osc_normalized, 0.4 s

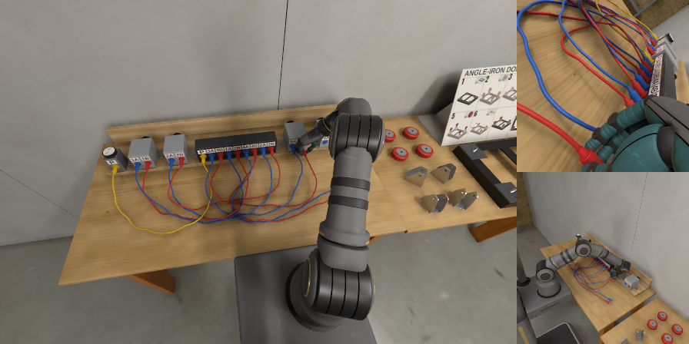R 525 -105 907, 11 0 -99, 2 100 0, 8, tips 11 29 104, 20 49 105, 5 50 105. Base. Head -9 55. Camera 11 147 1552, 57 -9 -82, -15 -99 0

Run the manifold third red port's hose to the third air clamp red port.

[0.066, -0.001, 0.002, 0.000, 0.000, 0.000, 1.00, 0.000, 0.000, 0.000, 0.000, 0.000, 0.000, 0.000, 0.000, 0.000, 0.000, 0.000, 0.000, 0.000, 0.000]
